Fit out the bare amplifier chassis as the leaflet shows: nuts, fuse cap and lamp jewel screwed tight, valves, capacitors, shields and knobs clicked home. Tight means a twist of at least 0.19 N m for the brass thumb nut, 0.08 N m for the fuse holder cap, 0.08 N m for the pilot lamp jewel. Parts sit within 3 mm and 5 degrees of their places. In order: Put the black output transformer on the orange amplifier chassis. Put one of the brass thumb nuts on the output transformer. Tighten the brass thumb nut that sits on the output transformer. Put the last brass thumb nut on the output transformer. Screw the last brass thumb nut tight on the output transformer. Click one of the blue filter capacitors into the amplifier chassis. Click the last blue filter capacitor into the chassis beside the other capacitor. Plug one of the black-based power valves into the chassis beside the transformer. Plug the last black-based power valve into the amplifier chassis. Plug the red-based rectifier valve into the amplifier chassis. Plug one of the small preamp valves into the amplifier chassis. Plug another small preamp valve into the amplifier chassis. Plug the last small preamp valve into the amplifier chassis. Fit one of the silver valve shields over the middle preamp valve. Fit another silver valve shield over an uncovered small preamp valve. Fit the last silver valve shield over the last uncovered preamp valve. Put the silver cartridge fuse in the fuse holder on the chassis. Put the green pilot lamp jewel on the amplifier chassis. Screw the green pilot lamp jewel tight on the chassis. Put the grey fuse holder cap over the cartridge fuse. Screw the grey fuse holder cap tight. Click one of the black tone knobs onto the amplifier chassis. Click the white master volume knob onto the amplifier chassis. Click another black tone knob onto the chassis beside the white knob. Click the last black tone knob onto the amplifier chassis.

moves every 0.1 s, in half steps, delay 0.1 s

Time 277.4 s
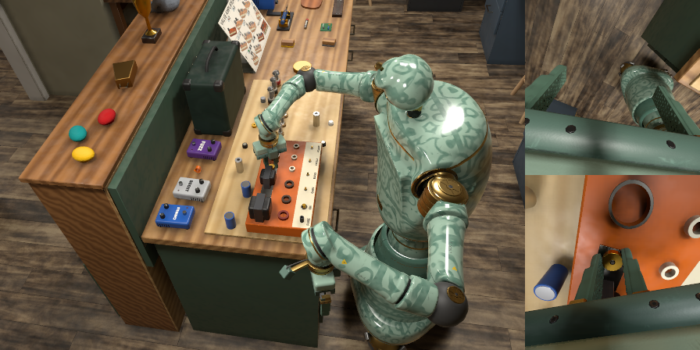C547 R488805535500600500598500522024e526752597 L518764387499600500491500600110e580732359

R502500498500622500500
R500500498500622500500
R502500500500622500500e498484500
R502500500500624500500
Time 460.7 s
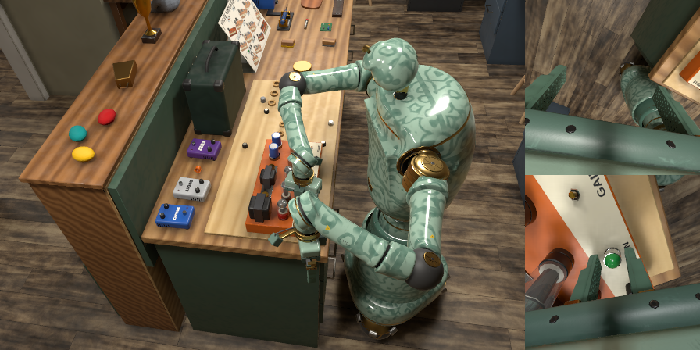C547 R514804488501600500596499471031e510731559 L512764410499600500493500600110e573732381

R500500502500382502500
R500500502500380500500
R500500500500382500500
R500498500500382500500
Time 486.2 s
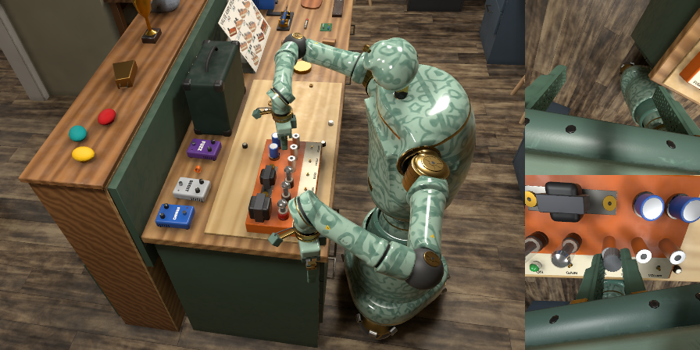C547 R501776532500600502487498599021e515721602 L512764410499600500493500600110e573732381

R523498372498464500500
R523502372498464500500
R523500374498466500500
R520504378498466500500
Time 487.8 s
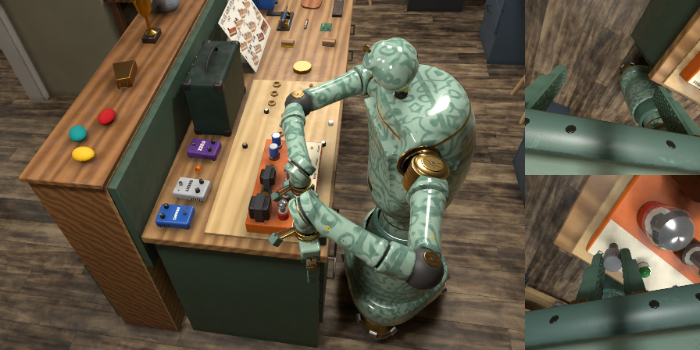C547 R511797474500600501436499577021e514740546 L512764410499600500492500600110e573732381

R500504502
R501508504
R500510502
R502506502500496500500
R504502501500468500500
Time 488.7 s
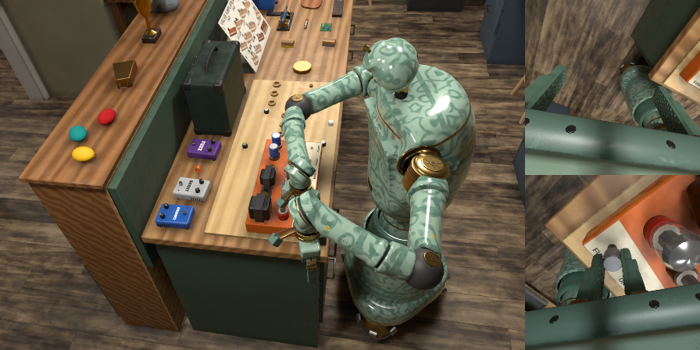C547 R511799475500600500412500548022e514745546 L512764410499600500492500600110e573732381

R499500496498420502500
R502500498498420502500
R502502502500422500500
R500504502500452500500
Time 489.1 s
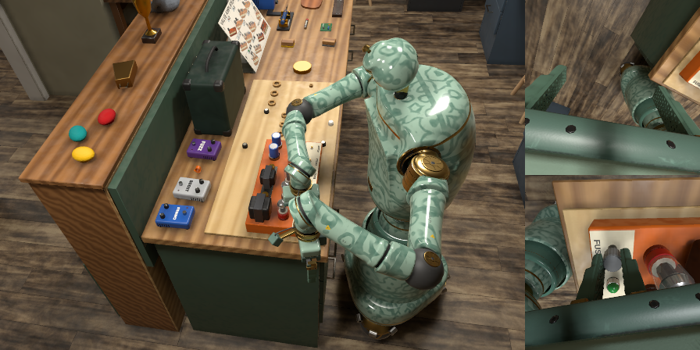C547 R510799474499600500401499489021e515750546 L512764410499600500493500600110e573732381

hold
R500504500
hold
hold
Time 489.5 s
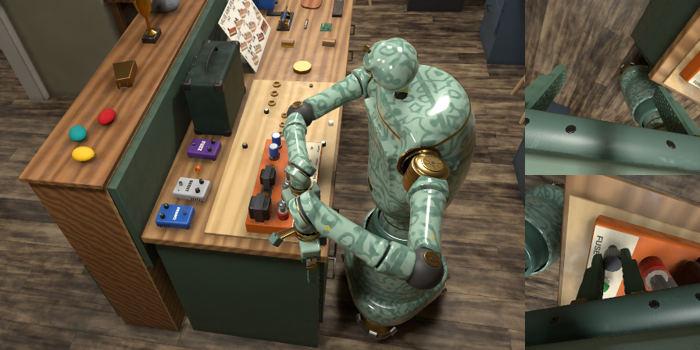C547 R510799474499600500405499469021e515752546 L512764410499600500492500600110e573732381

R500504500500546500500
R500504500500594500500
R500504502500618502500
R500504502500620502500
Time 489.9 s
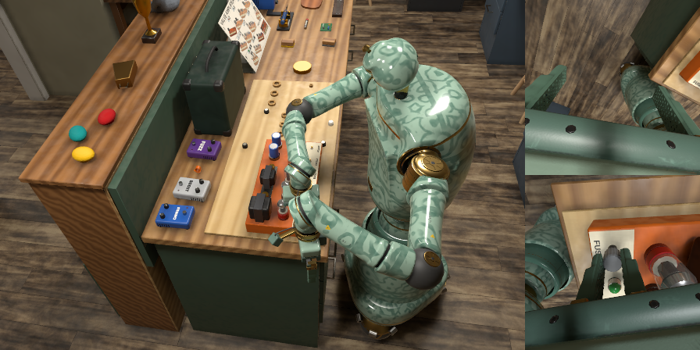C547 R510799474499600500401499511021e515749546 L512764410499600500493500600110e573732381

R500504502500622500500
R498504502500622500500
R498504502502622500500
R498504502502620500500
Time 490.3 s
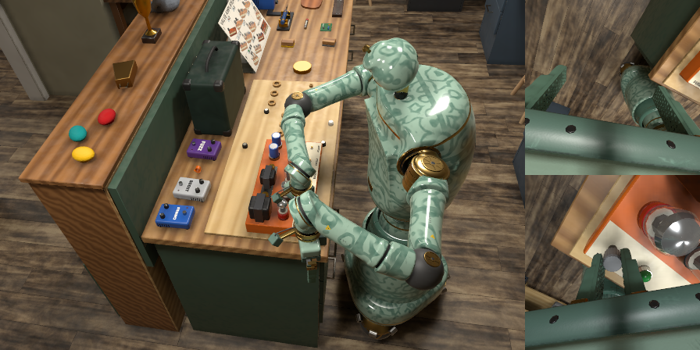C547 R511799474500600500444500583021e514742546 L512764410499600500492500600110e573732381

R500504502502620500500
R500504502502620500500e505458493
R500504502502622500500
R500504502502622502500
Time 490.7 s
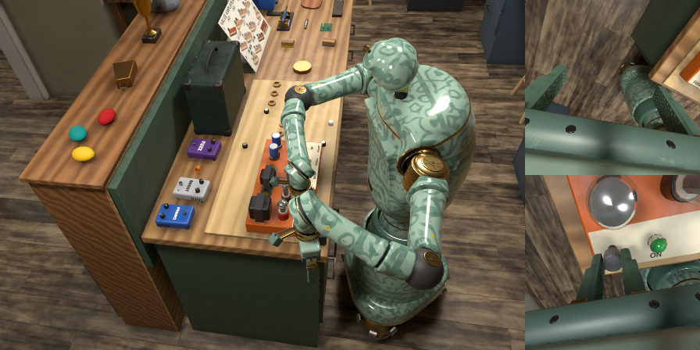C547 R511799474501600501526499596021e514734545 L512764410499600500493500600110e573732381

R500504502502622502500
R500504502500622500500
R500504502500620500500
R500504502502622500500e510474490
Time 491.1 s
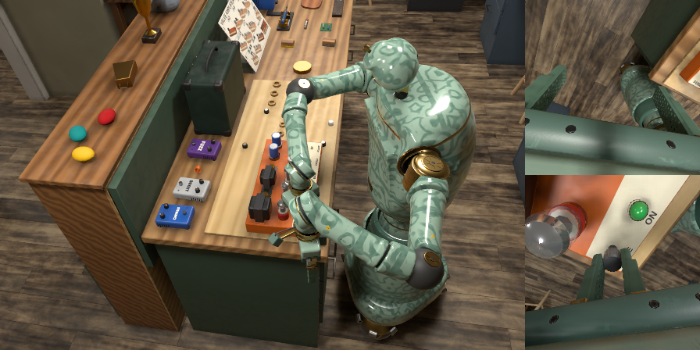C547 R511799473501600500591499542021e516726544 L512764410499600500493500600110e573732381

R500504500502620500500e506490497
R500504500500620500500e500502498
R500504500500620500500e500500500
R500504500500620500500e500500500
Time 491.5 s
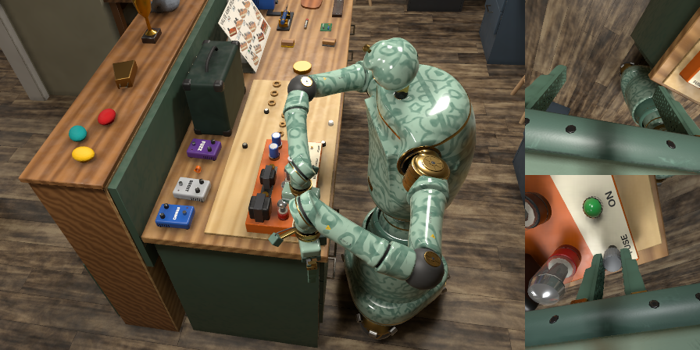C547 R511799473501600500591499458021e517723543 L512764410499600500493500600110e573732381

R500504500500620500500e500502500
R500504500500620500500e500502500
R500504500500622500500e502496500
R500504500500620500500e500500500
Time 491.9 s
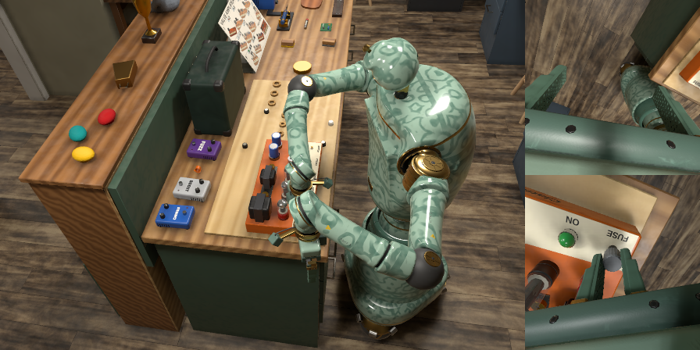C547 R510799473500600499527499404021e517723543 L512764410499600500492500600110e573732381

R500504500500620500500e498504502
R498504500498612500500
R498504500498574500500
hold
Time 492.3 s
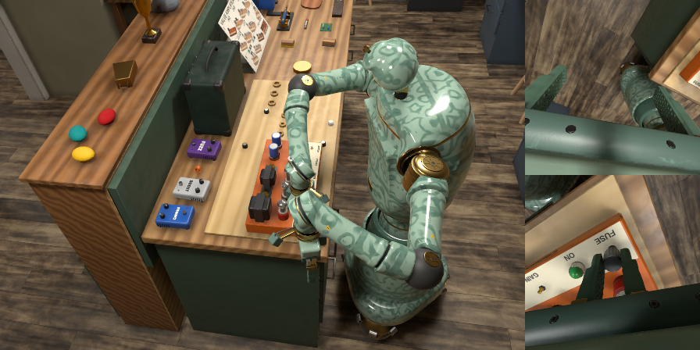C547 R510799474500600499450499414021e518722543 L512764410499600500493500600110e573732381

hold
hold
R500504500500452500515
R500504500500402500510
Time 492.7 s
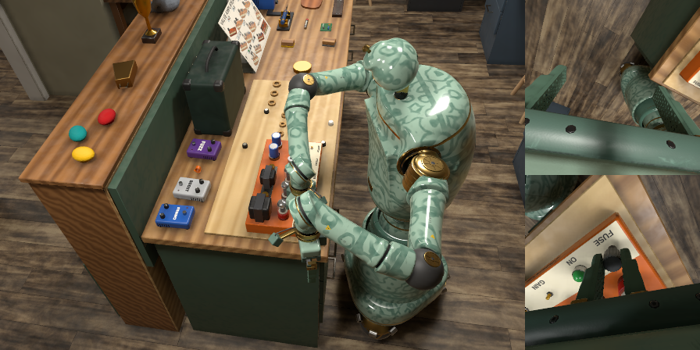C547 R510799474500600499448499415021e518721542 L512764410499600500492500600110e573732381

R500504500500380500500
R498500500498378500500
R500498502498376500500
R502498502500376502500
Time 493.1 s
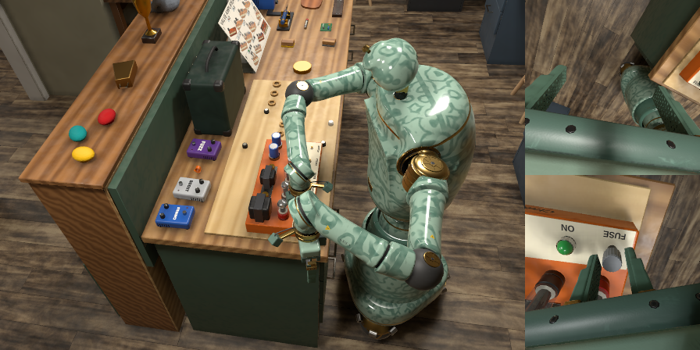C547 R510800473501600499531498405031e515729545 L512764410499600500493500600110e573732381

R500500500500378502500
R500500500500380500500
R500498500500378500500
R502498500500376500500
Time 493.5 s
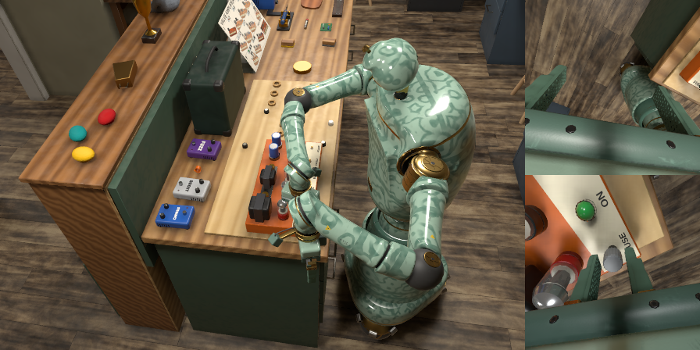C547 R511800473501600499594499465031e514737546 L512764409499600500492500600110e573732381

R502498500500378500500
R502500500500378502500
R500500500500378502500
R500500500500380500500
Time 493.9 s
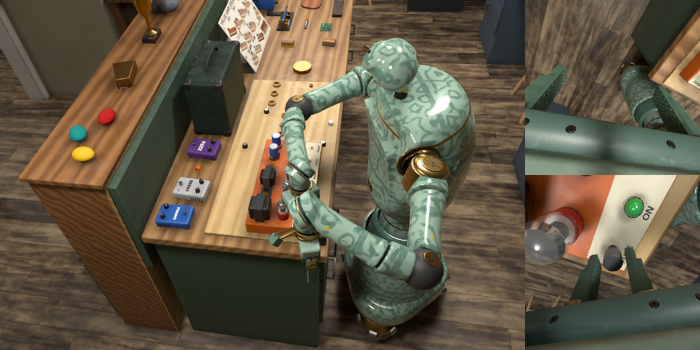C547 R511800473501600501585499552031e514745546 L512764410499600500492500600110e573732381

R502498500500378500500
R502500500500376500500
R500500502500378500500
R500498502500378500500
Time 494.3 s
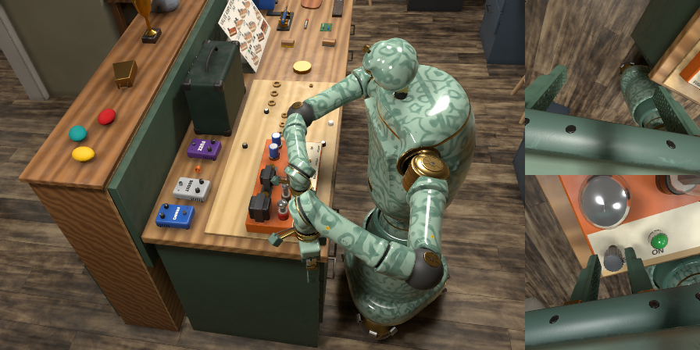C547 R511800474501600501513499599031e516752545 L512764410499600500492500600110e573732381

R500498500498378500500e513538495
R502500500498378500500
R502500502500376502500
R500498502500378502500e504514497
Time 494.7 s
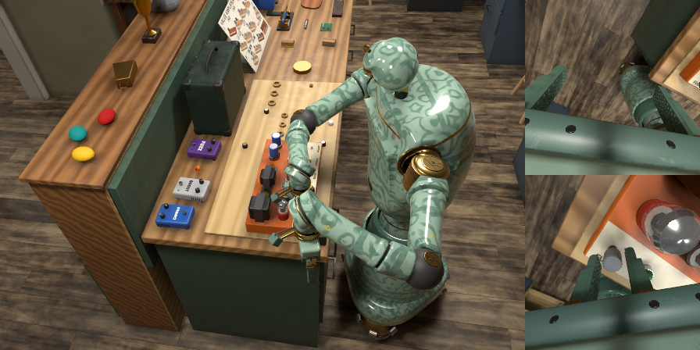C547 R511800475500600501431499572031e518759544 L512764410499600500492500600110e573732381

R500498500500376500500e498500502
R500500500500394500479
R500498502500476500500
R502500502500568500500
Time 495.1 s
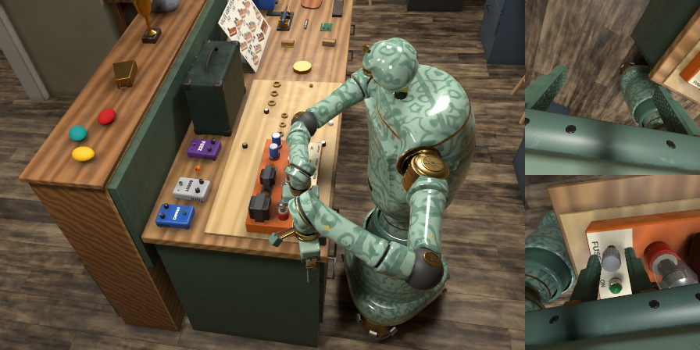C547 R510800475499600500400499503031e519761544 L512764410499600500493500600110e573732381

R500500500500614500500
R500500500500622500500
R498498500500622500500
R500498500500624500500
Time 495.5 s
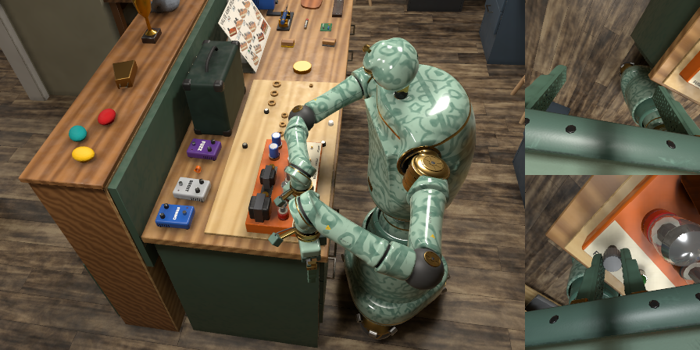C547 R511800475499600501433499574022e517755545 L512764410499600500492500600110e573732381

R500498500500622500500
R500498502500624500500
R500498502500622500500
R498498502500622502500
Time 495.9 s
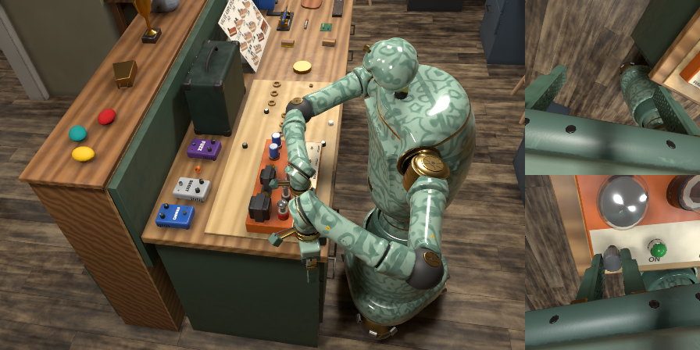C547 R512800474501600501516499599021e515748546 L512764409499600500492500600110e573732381

R498498502500620502500
R498498500500622500500
R500498500500622500500
R500498500500622500500
